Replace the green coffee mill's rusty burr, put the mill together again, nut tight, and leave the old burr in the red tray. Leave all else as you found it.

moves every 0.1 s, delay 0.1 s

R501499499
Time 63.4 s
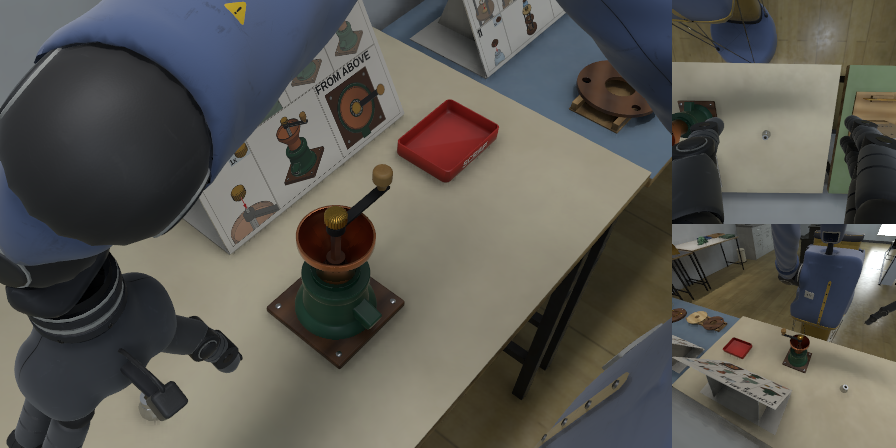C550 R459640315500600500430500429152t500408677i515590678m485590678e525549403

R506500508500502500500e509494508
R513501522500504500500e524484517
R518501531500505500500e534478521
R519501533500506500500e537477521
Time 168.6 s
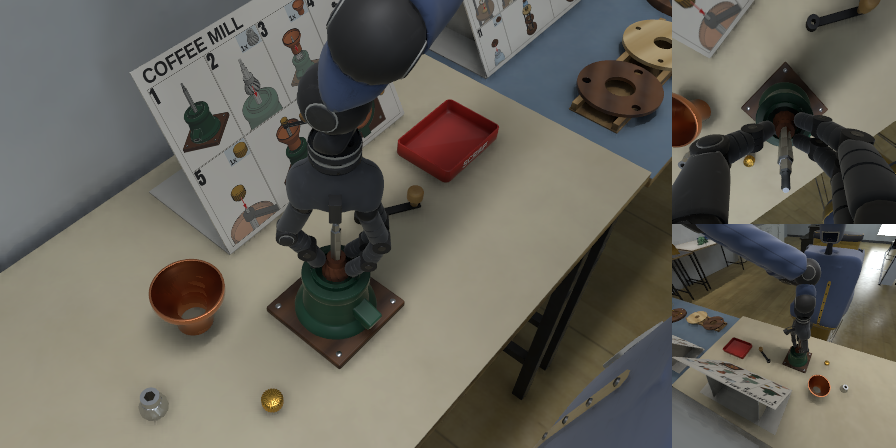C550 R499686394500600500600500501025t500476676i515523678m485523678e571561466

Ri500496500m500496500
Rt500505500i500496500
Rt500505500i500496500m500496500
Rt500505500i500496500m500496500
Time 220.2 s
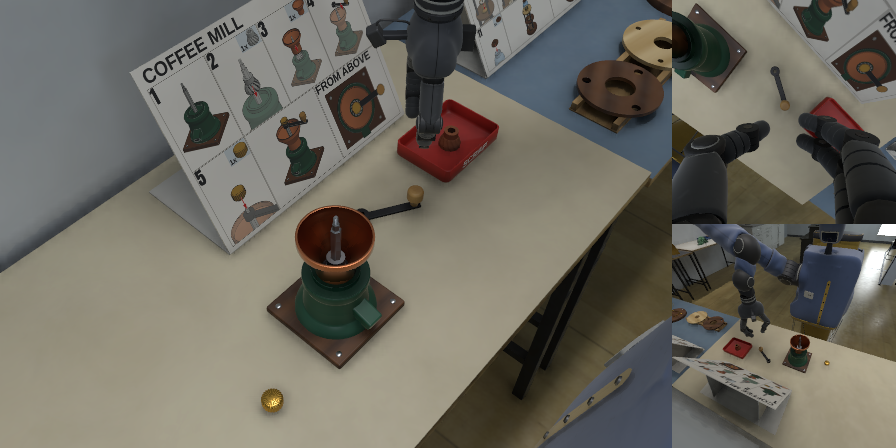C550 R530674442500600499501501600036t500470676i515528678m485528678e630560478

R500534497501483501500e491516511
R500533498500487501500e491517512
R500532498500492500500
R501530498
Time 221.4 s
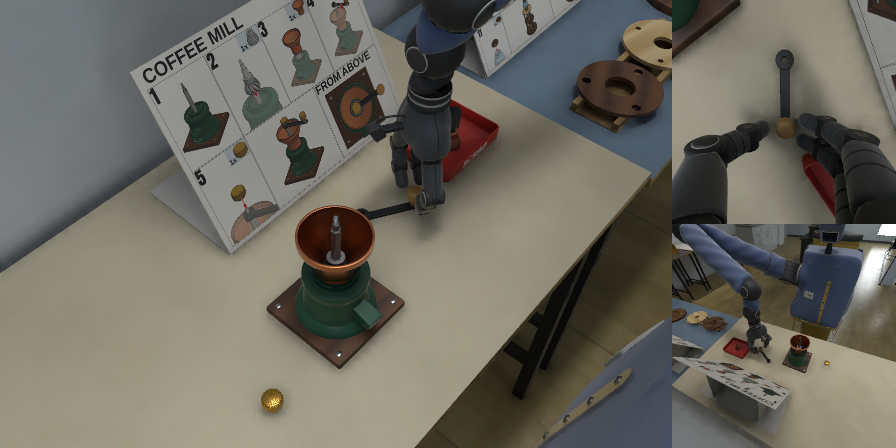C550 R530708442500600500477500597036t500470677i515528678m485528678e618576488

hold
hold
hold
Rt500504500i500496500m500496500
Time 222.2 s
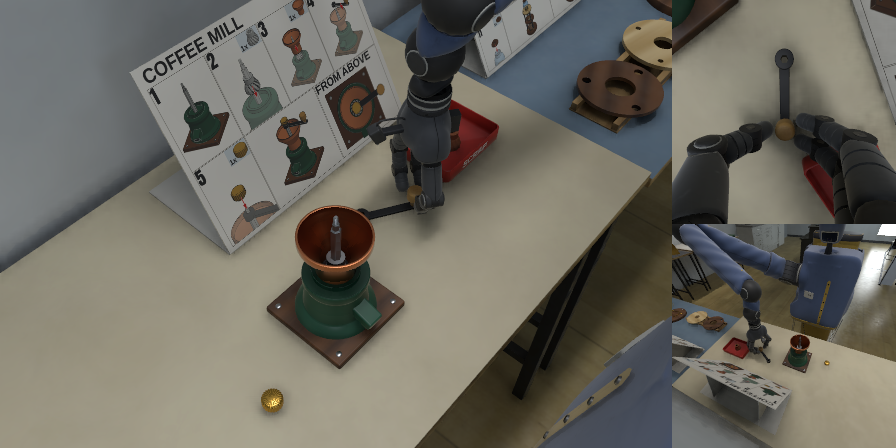C550 R530709442500600500477500597024t500476675i515523677m485523677e618577489

Rt500499501i500500501m500500501
Rt500496501i500502501m500502501
Rt500495502
hold
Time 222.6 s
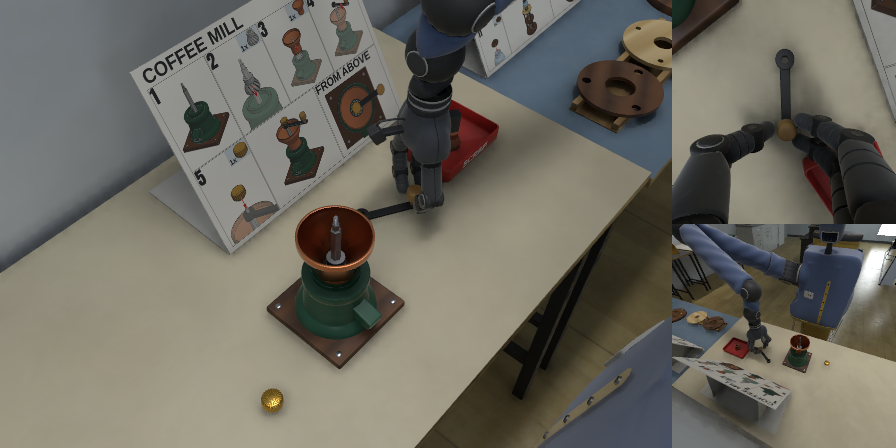C550 R530709442500600500477500597025t500476676i515523678m485523678e617577489

hold
Rt500505500i500495500m500495500
hold
Rt500505500i500495500m500495500
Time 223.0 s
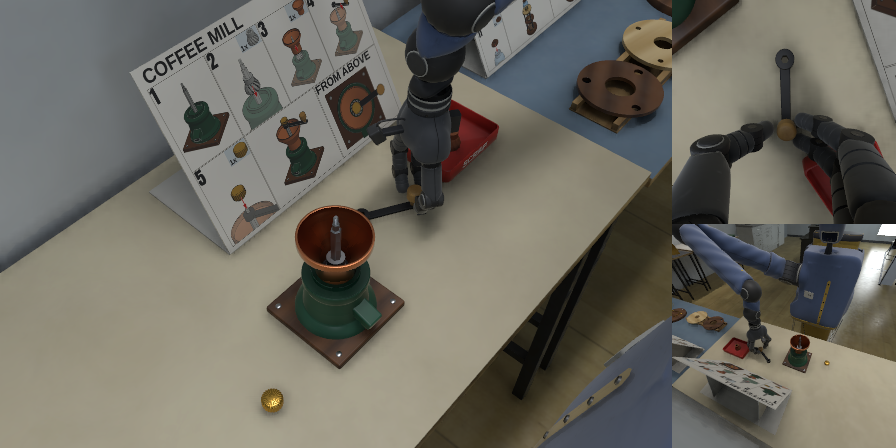C550 R530709442500600500477500597023t500477677i515522678m485522678e617577489

Rt500505500i500495500m500495500
Rt500501500i500499500m500495500
Rt500499500m500499500
Rt500508497i500494498m500495498
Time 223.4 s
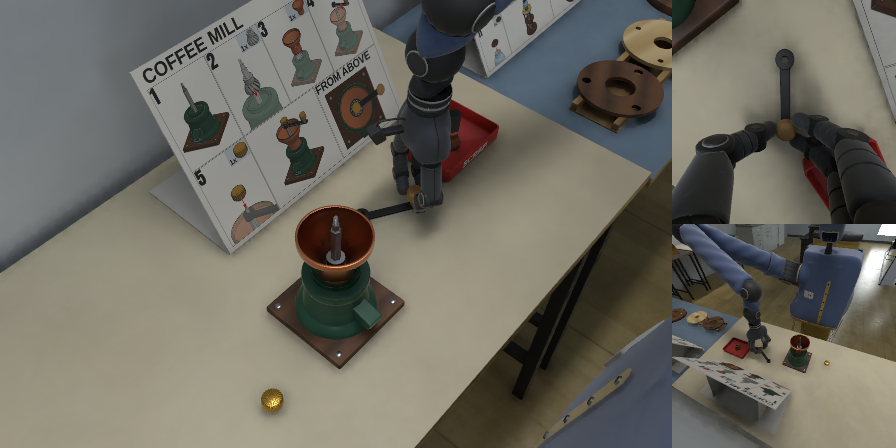C550 R530709442500600500477500597017t500479677i515519679m485518678e617577489

Rt500515494i500489496m500491496
Rt500515494i500489496m500491496
Ri500489496m500490496
Rt500513495
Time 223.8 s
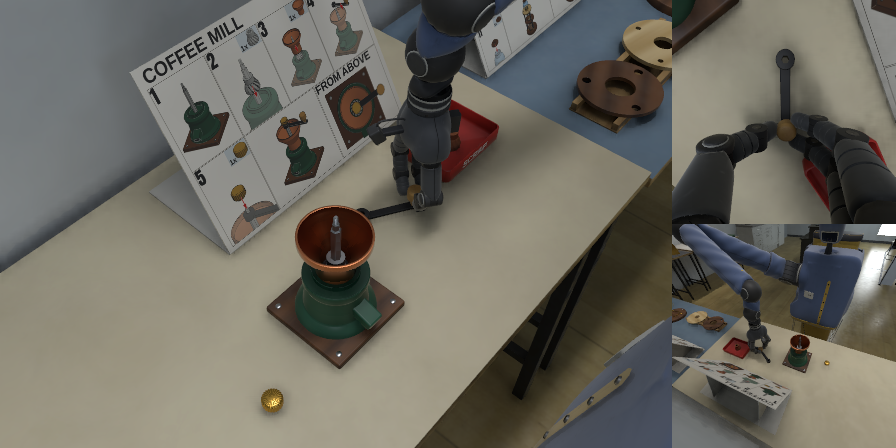C550 R530709442500600500477500597014t500481676i515518678m485517678e617577489

hold
hold
R500494499
R500490499
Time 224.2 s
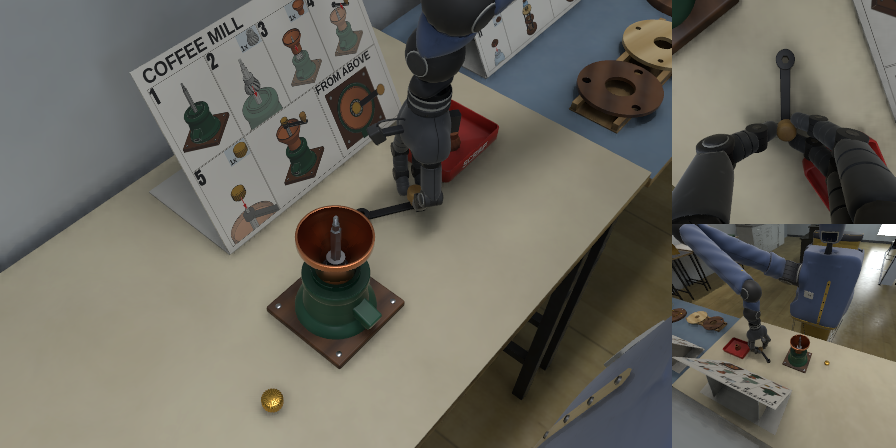C550 R530709442500600500477500597014t500481676i515518678m485517678e617577489

R499486499
R499484498
R499481498t500514495i500489496m500489496
R499479499t500516494i500487495m500488495e508489493
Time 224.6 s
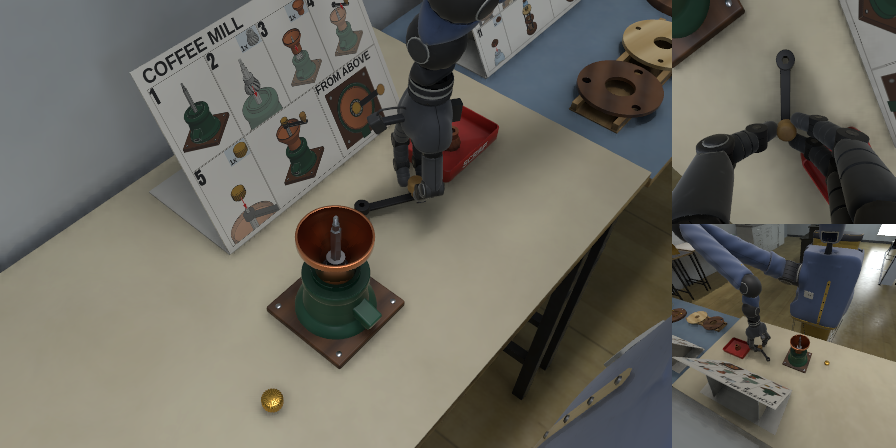C550 R530703442500600500477500597014t500481676i515518678m485517678e620575488

R499475499t500517493i500486495m500486495
R499472498t500518492i500485494m500486494
R500469498
R500468498
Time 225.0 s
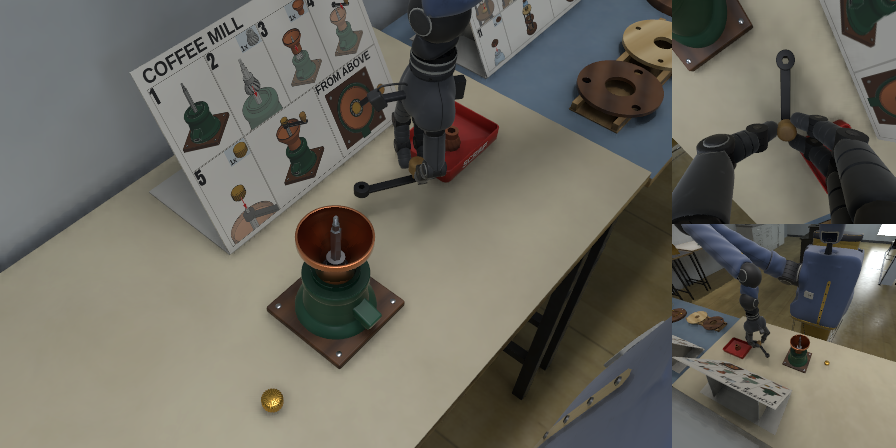C550 R530692442499600500477500597013t500482676i515518678m485517678e623569484

R499464499e512484489
R500462500e512483487
R500460499e513484488
R500459497500499499500e512485488
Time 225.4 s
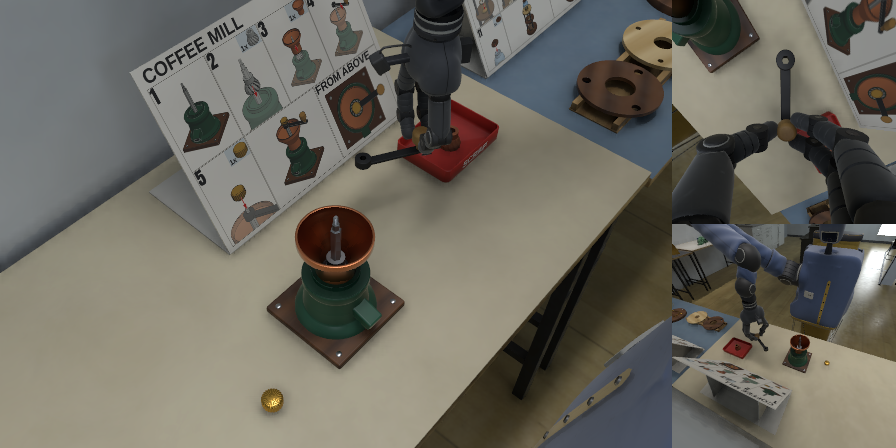C550 R530676442499600500477500597013t500482676i515518678m485517677e629562479

R497458493500494499500e507482486
R494459487500488500500e502480483
R489466479501485500500e494481485
R486474472500484499500e486483487
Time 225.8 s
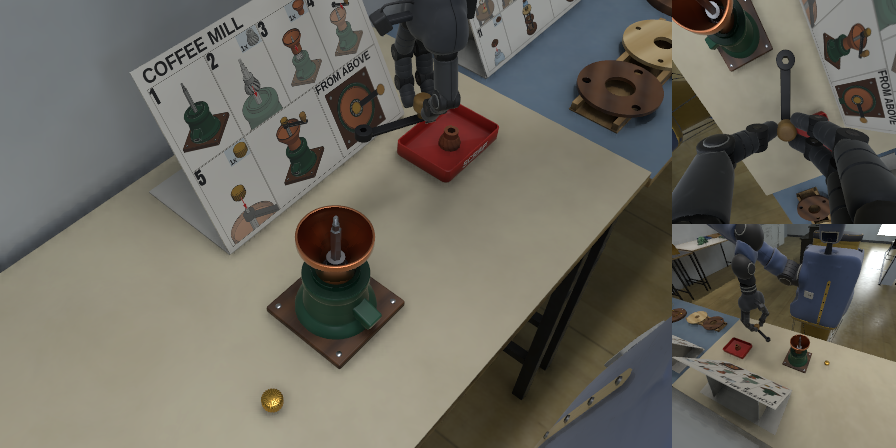C550 R528659438499600500465500594013t500482676i515518678m485517677e632553472

R486486469500485499500e481487489
R486494468500486500500e480491492
R486498469500487500500e480493494
R487499472499488500500e482495495
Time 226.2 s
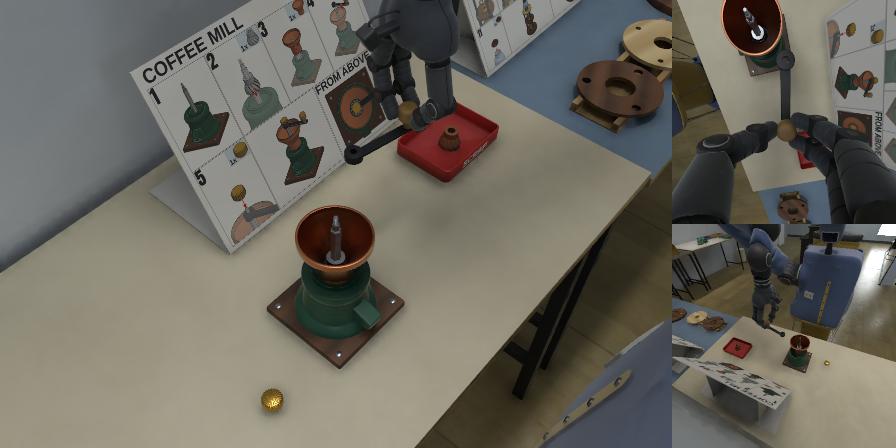C550 R522654425500600501445499583013t500482676i515518678m485517677e624546466

R489499475499489500500
R491498478499491500500
R492498480500492500500
R492499483500493501500
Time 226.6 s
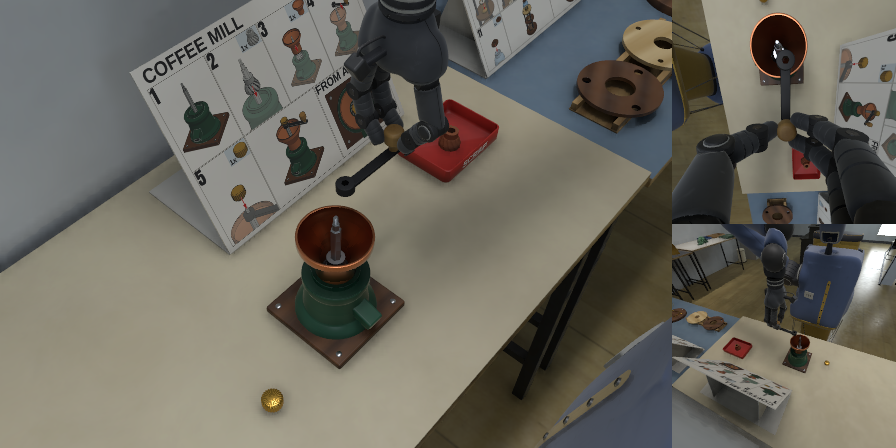C550 R517654415501600500433500574013t500482676i515518678m485517677e615543463

R493500485
R495500489499499500500
R497499493
hold
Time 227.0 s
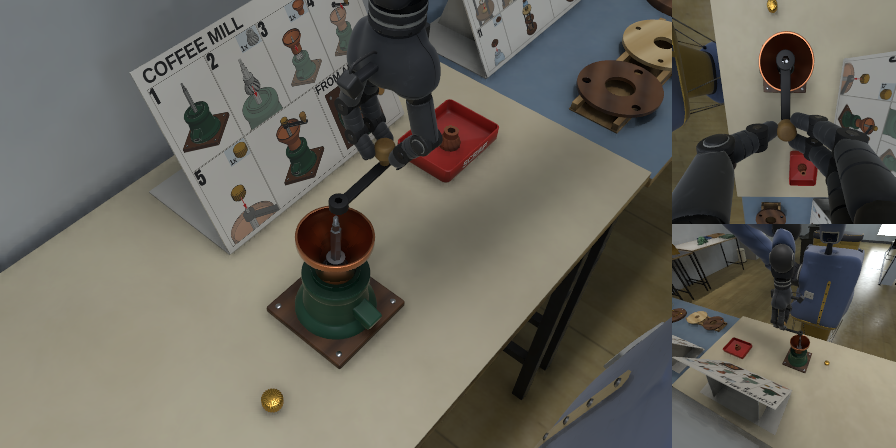C550 R515654410500600500429500570013t500482676i515518678m485517677e610542461

hold
hold
R500501499
R499503500
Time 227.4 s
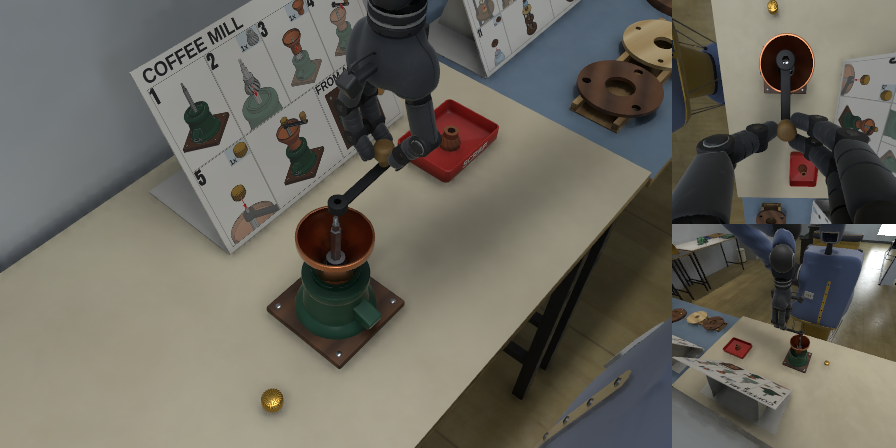C550 R514654410500600500429500570013t500482676i515518678m485517677e610542461

R499504500
R500504499
R500503498
R500503498
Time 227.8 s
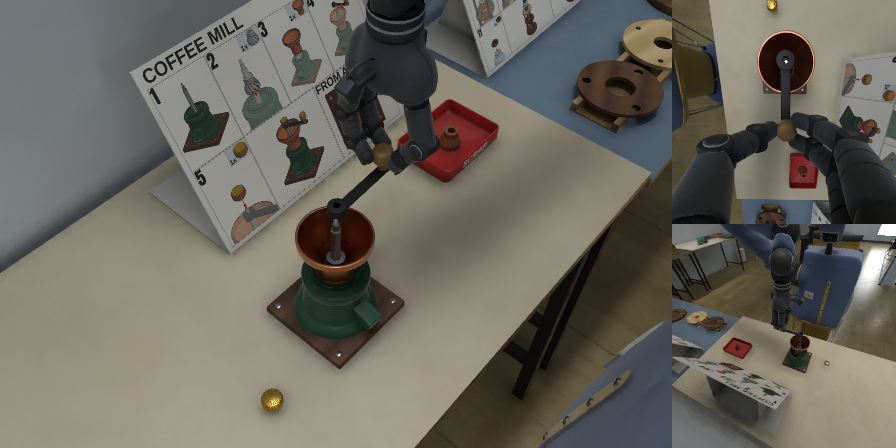C550 R514656410500600500429500570013t500482676i515518678m485517677e609543462

hold
hold
hold
R499499499e502499499
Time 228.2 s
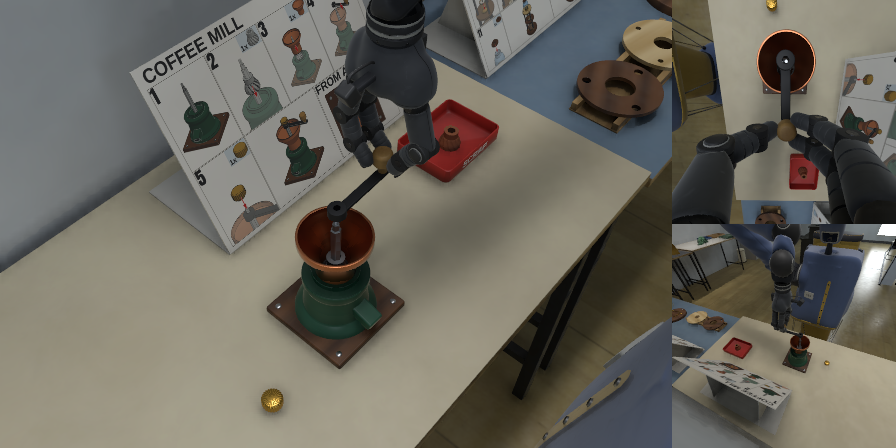C550 R514657410500600500429500570013t500482676i515518678m485517677e609544463

Re502499500
R500500499
R500501499
R500502499
